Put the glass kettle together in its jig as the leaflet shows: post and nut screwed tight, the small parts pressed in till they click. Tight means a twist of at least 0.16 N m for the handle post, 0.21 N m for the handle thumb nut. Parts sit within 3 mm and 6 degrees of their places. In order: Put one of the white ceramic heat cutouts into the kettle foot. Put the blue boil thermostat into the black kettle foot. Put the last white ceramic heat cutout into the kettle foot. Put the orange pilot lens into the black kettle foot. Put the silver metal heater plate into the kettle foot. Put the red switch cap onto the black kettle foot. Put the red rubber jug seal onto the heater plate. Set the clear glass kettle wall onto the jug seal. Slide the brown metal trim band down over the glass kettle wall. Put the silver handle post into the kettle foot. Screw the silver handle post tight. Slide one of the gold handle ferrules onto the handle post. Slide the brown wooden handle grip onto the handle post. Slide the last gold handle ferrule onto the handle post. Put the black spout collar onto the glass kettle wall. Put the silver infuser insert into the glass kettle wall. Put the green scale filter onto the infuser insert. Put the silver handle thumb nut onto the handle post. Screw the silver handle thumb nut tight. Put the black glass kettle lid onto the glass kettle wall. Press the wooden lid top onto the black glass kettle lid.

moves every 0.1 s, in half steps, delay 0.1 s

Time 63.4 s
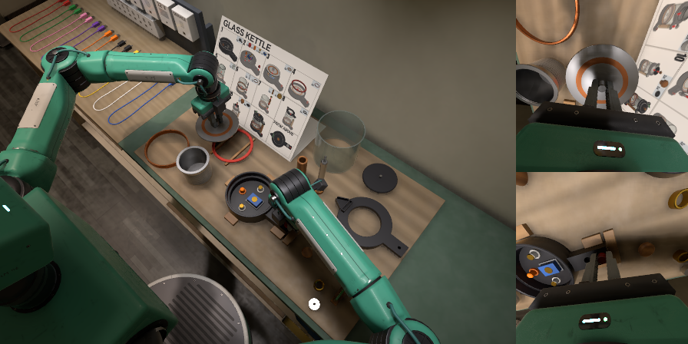C559 R511718338499600500564501423016e558667257 L458702417500600500568500574015e365646421

R500498497500500500511
hold
hold
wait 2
R499494499
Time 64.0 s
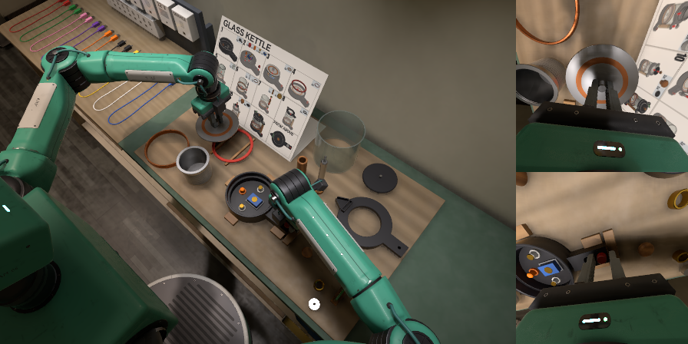C559 R511718338499600500564501423027e558667257 L458702417500600500568500574015e365646421

R500484500
R500470500
R503454500500500500504
R513438501501504499500
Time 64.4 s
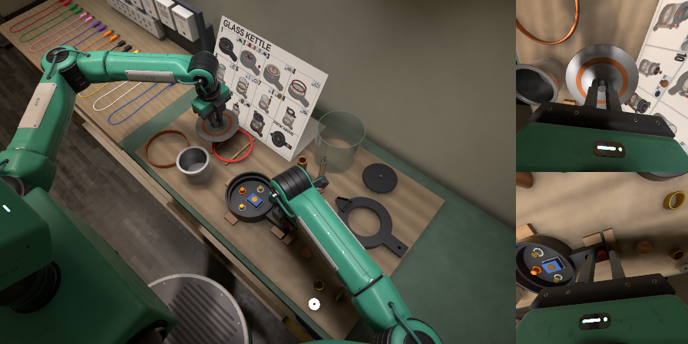C559 R512712338499600500564501423032e559664257 L458702417500600500568500574015e365646421

R524426501500506500500
R535416500500508500500
R541412500499512499500 L500496497
R545410502499514499500 L503496491
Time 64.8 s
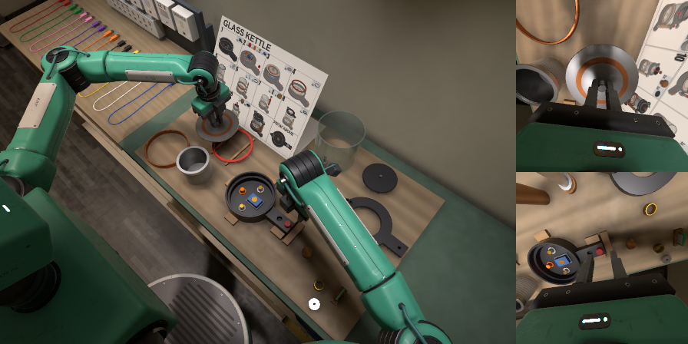C559 R519695338500600500559500419031e560656256 L458702417500600500568500574015e365646421

R547412506500512500505e503446497 L507496481
R551420513501512499500e501432499 L516496463e511496500
R553430523501510499497e496434510 L525498447e534502499
R555450541500506500500e492456529 L534500435
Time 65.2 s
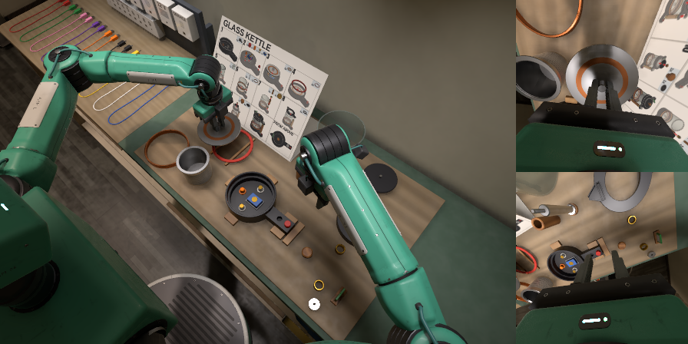C559 R530678342500600500551500414033e560643256 L462702410500600500568500574015e369646421

R553468558500504500500 L536500430
R554484576 L536498424
R555494585 L535498420
R553498589 L533496418
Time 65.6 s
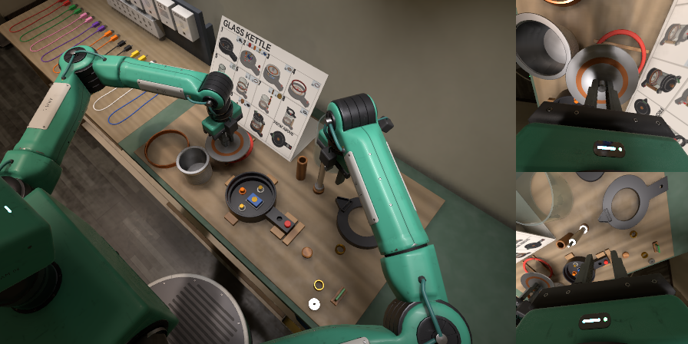C559 R542674357499600500550500413033e557640267 L470702394500600500568500574015e380646420

R552500585 L532496423
R552502585 L530498424
R552502585 L532500426
R545508575 L533502427
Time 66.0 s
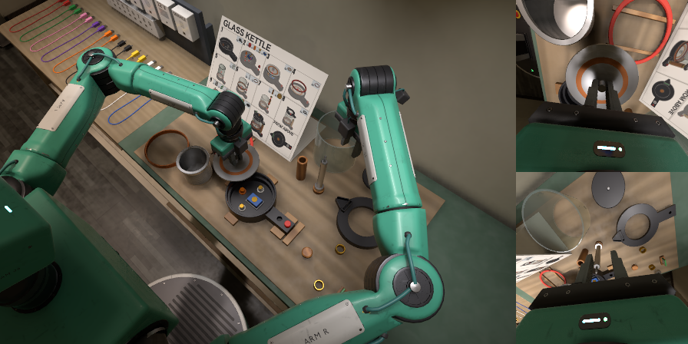C559 R553674375499600500550500413033e550638284 L477702378500600500568500574015e393646417

R537518563 L533504430
R525528543 L529508437
R513536527 L524514448
R506538514 L515520464
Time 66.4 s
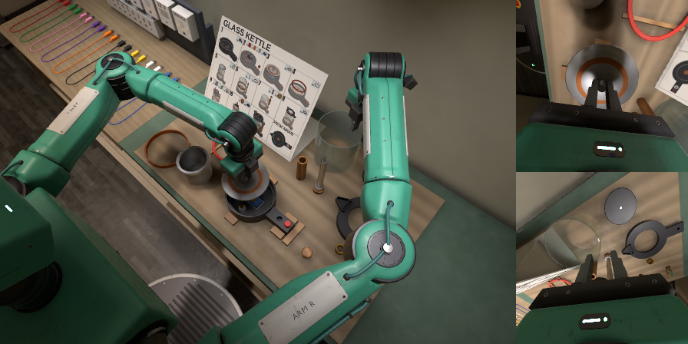C559 R560679385499600500550500413033e545640294 L483705365500600500568500574015e404648413

R502536507 L508526477
R500524503 L504526487e513512495
R497514500 L501524493e507510496
R497506497 L500516497
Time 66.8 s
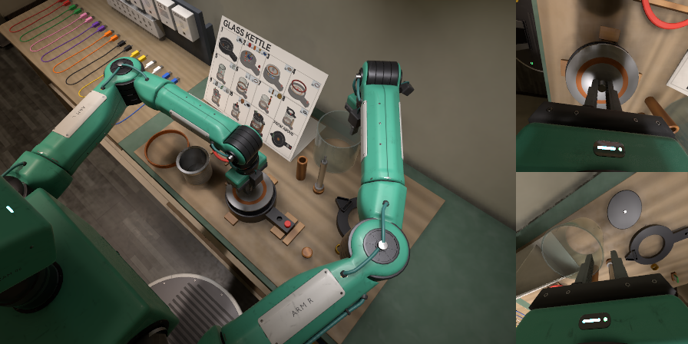C559 R560685387500600500550500413033e545643295 L485711362500600500568500574015e407650412

L500508497
L500504497
hold
R497496500
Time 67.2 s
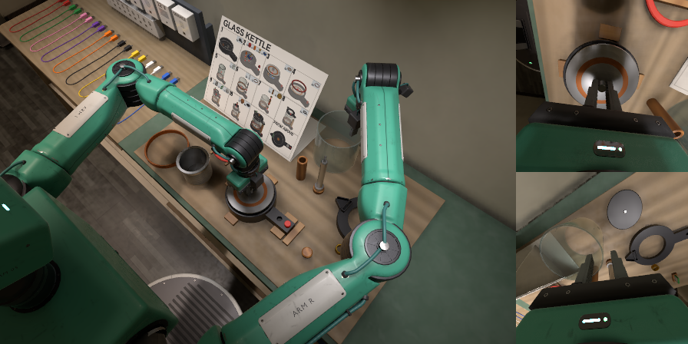C559 R560686387500600500550500413033e545642295 L485712362500600500568500574015e407651412

hold
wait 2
L499498499
L498502496
L497504494
